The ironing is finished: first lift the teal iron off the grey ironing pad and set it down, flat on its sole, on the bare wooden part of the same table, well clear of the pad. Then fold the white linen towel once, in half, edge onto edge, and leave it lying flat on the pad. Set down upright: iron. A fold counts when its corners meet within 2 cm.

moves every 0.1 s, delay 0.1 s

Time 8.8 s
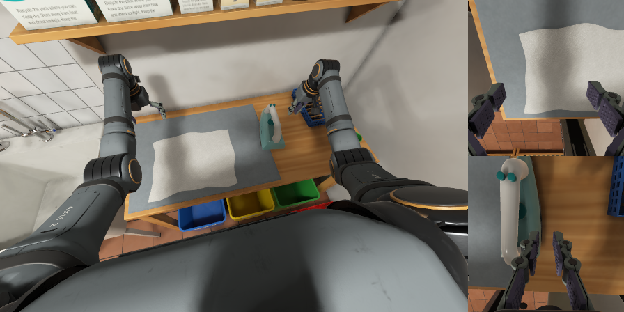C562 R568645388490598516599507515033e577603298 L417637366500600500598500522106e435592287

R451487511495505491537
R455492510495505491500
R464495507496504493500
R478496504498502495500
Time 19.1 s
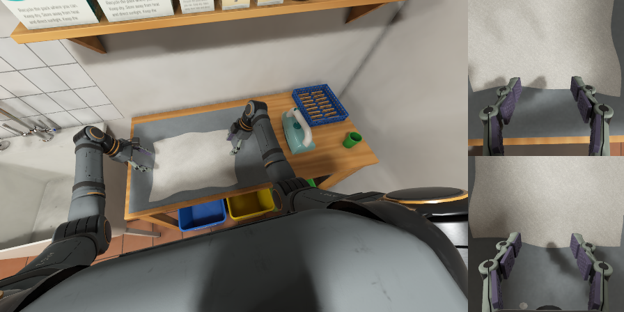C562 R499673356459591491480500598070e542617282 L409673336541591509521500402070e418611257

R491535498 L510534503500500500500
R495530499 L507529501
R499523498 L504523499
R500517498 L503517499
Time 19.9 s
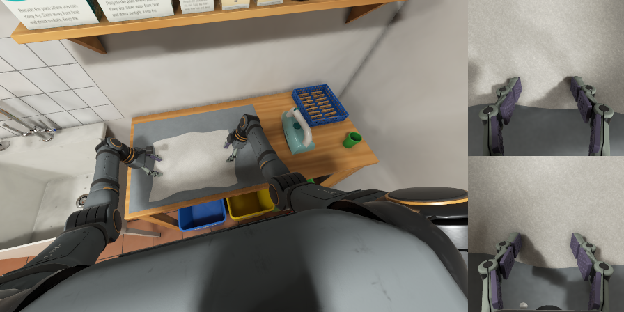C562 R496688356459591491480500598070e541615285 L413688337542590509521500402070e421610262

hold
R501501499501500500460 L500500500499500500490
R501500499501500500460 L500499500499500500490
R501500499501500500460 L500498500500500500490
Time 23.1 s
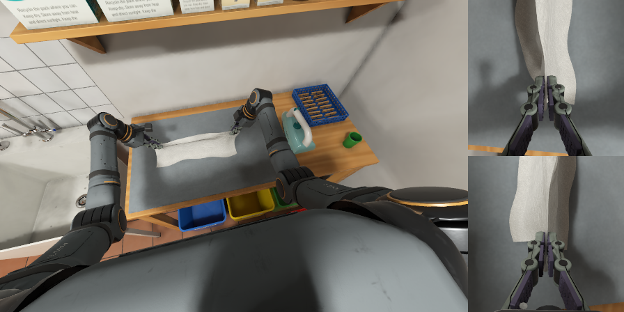C562 R504659374455589507479482596002e548613291 L420659355537589526521519404003e425610263

R519462530512499502500 L518461529511500503500
R520472518510499502500 L518472517510500502500
R518491498 L516491497
R515508480 L513508480502499500500
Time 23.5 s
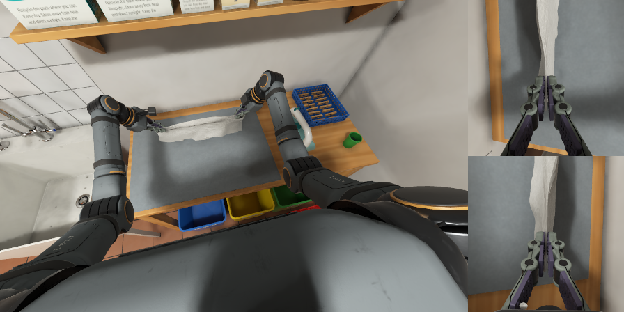C562 R510647384453586518479469593002e553611293 L426647365535586537520531407003e429611265

R511521468499500500500 L509521468499499499500
R509526464497500499500 L507527463497500499500
R508529464495500499500 L506530462495500499500
R508530464494500498500 L507531463494500499500
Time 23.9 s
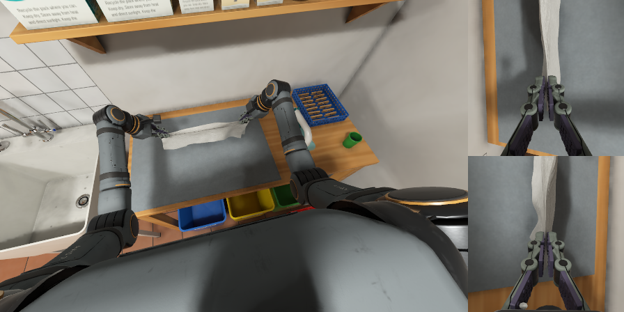C562 R513652376452586518479469593002e556616287 L429652357535586537521531407003e430615258

R508531465494500498500 L507531464494500499500
R508530465494500498500 L507531464493500499500
R508530464494500499500 L507530463493500499500
R508529464493500499500 L507530463493500498500
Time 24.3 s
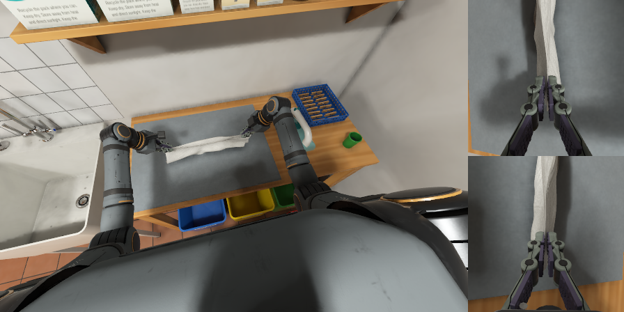C562 R516663364454588512478475594002e558620278 L432662346536588531521525406003e431619249

R509528464493500498500 L507529463493500498500
R509526465492500498500 L507527464493500498500
R509525465492500498500 L507525464492500499500
R508522466492500498500 L507523464491500499500
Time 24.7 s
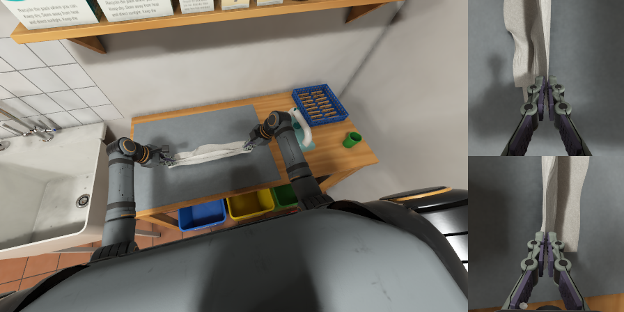C562 R519673351455589504478484596002e561623268 L435673333538589524522516404003e433622239

R508520466492500498500 L507521464491500498500
R508518466492500498500 L507519464491500498500
R508517468492500498500 L506517466492501498500
R507515471493500498500 L506515470493501499500
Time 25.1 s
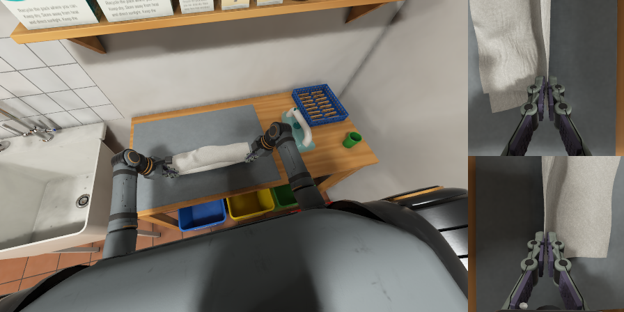C562 R521680342457590497478493597002e562624263 L437680323539590516522507403003e434623235

R506510479495500498500 L504511478494500499500
R503505489497500499500
R502501496
hold
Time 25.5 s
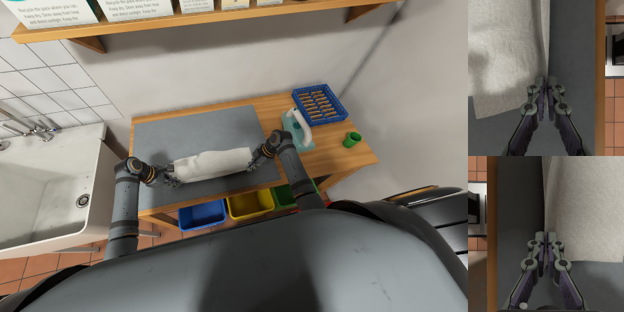C562 R523684334459591491478499598002e563624260 L439684315541591510522501402003e435624231

hold
hold
R501499499500500500540 L499499498500500500540
R501499499500500500540 L499499498500500500540
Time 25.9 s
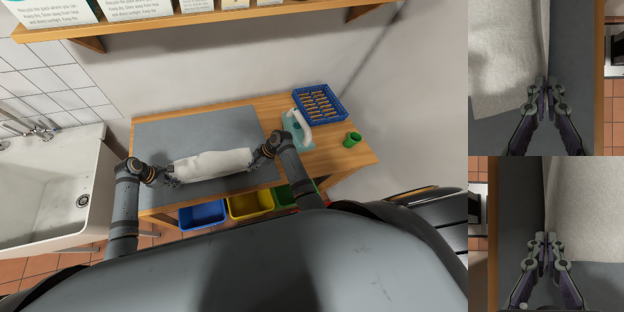C562 R523684334458590491478500598002e563624260 L439684315541591509522500403003e435624231

R500499500500500500540 L499499499500500500540
R500499500500500500540 L500499499500500500540
R500499500500500500540 L501499499500500500531
R500499499500500500531
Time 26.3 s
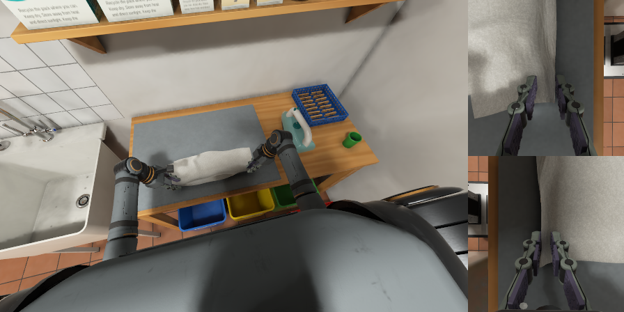C562 R523684334458590491478500598019e563624260 L438684315541591509522500403033e434624231

hold
L500499499
hold
hold
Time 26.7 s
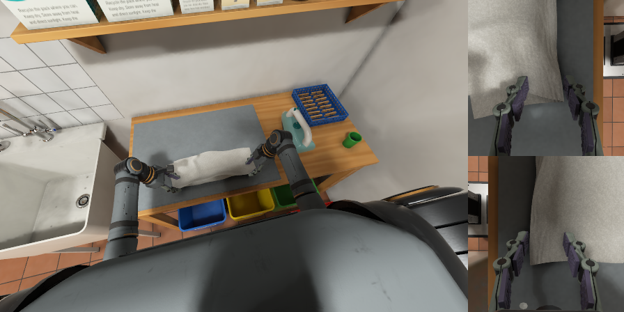C562 R523684334458590491478500598050e563624260 L438684315541591509522500403050e434624231

R501498499 L499499499
R506492500 L494493498
R513485501 L488485495
R520478503 L481477493
R524474504 L478473493
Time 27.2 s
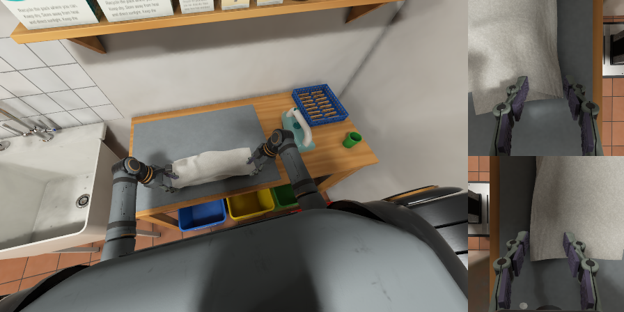C562 R525681334458590491478500598050e567623260 L436681314541591509522500403050e431623229

R522473512 L476474501
R515476522 L477477513
R504483535 L481483530
R495490543 L486490542
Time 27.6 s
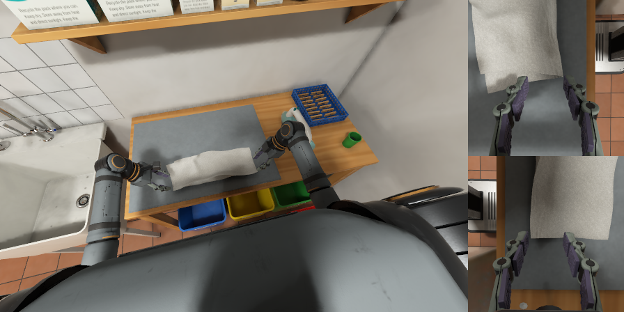C562 R531674338458591491478500598050e573622264 L429674315541591509522500403050e424621231

R490495543 L490495543
R490496535 L493496536
R494497521 L496497521
L499497509501500501500
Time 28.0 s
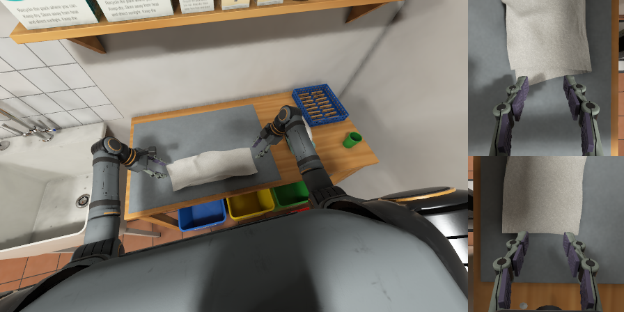C562 R530671351458590490478501598050e567619276 L425671328542591509522499402050e424618244

hold
hold
hold
hold
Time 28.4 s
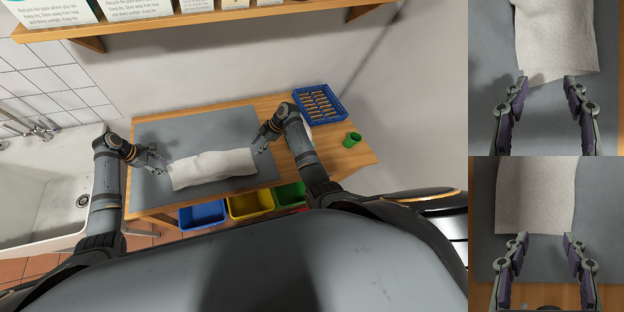C562 R529671354458590491478500598050e566619279 L424671331541591509522500402050e424618248

hold
hold
R500499499 L500499498
L499500498
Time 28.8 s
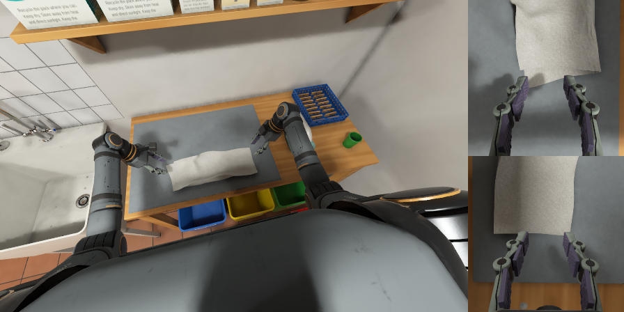C562 R529671354458590491478500598050e566619279 L424671331541591509522500402050e425618247

hold
hold
hold
hold
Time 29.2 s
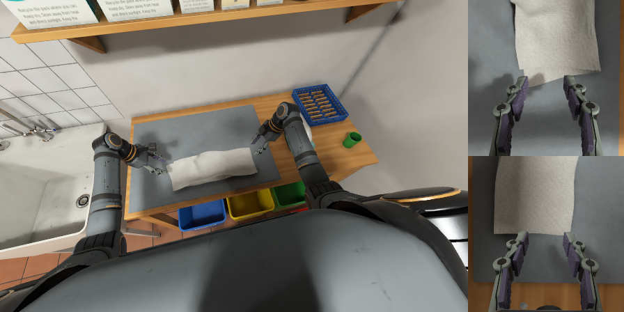C562 R529671354458590491478500598050e566619279 L424671331541591509522500402050e424618247

hold
R488506498500500500474 L510505502500500500474
R476513498 L520512505
R464519497 L530519509
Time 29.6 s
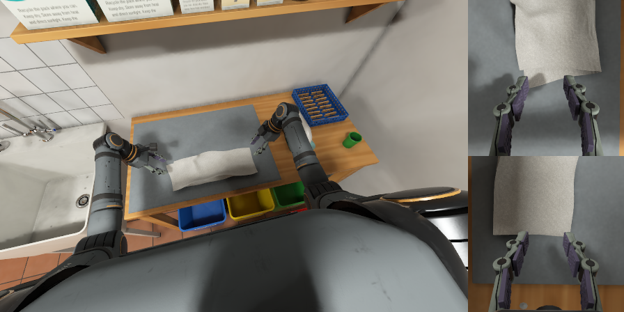C562 R527672354458590491478500598050e565619279 L425672331541591509522500402048e425618248

R462522497 L531522510
R468523497 L526524508
R478524497 L519524505
R488522497 L511522501
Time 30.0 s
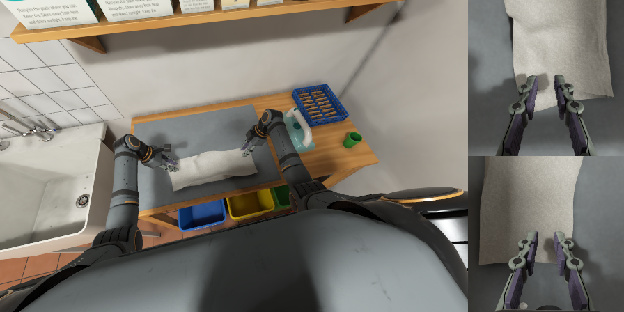C562 R514681353458590490478500598024e554619279 L435681334541591509522499402024e434619251

R495519497 L506518500
R496511498 L500512498
R496505498 L496505497
R494500497 L491501494
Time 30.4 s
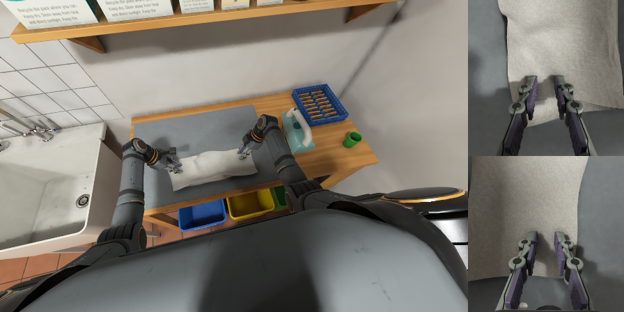C562 R512686353458590490478500598024e552619280 L436686335541591509522500402024e435619252

R491500496 L487501492
R489500496 L483501491
R488500495 L482501491
R487500495 L482501490
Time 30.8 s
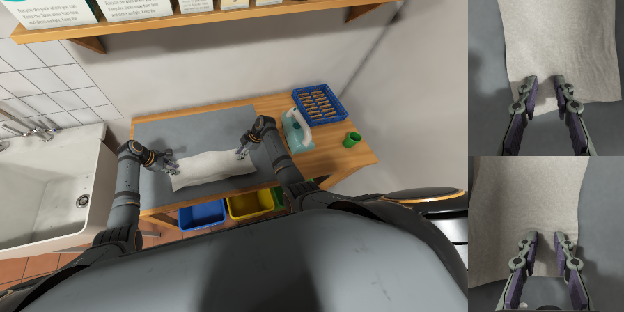C562 R510686353458591491478500598024e550619280 L432686333541591510522500402024e432619251

R488500495 L483501490
R490500495 L486501491
R492500496 L488501493
hold
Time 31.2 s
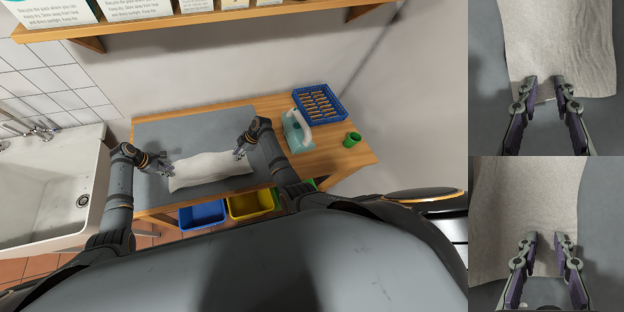C562 R506686352459591491478500598024e548619279 L428686331541591510522500402024e429619249

hold
hold
hold
R501489498500500500536 L497490497500500501536
R504477499 L494478497
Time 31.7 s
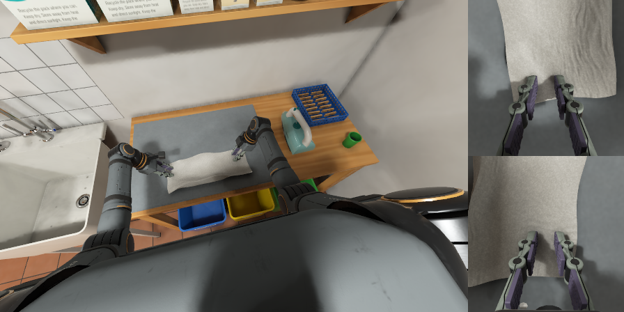C562 R505686351458590491478500598024e547619278 L427686331541591510522500402024e428619249

R514464502 L485464495
R525457504 L476456493
R537455507 L466453490
R542456508 L461455490
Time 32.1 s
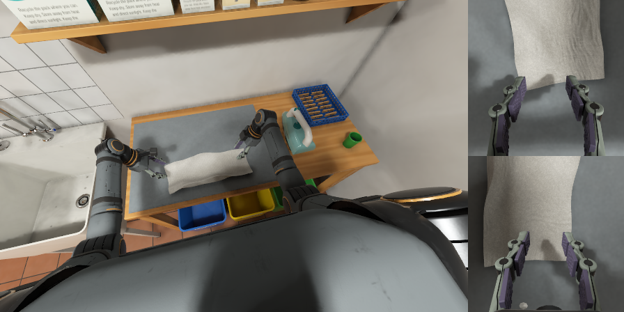C562 R511675352459591491478499598053e551620277 L421675329540591510522501403060e425618246

R539462508 L464462491
R530470506 L471470493
R518482504 L482482495
R509491501
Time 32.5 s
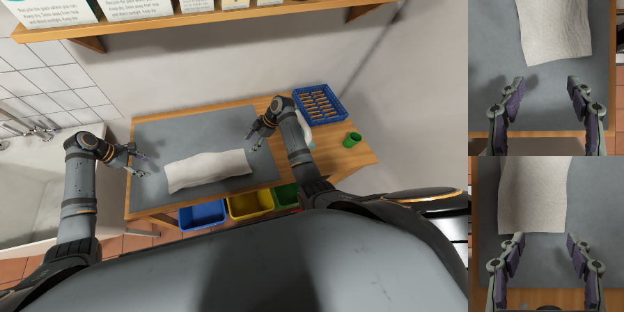C562 R522663355458591491478500598060e561619280 L409663326541591510522501402060e413614243

L498497498
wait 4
R501499499
L501498498
hold
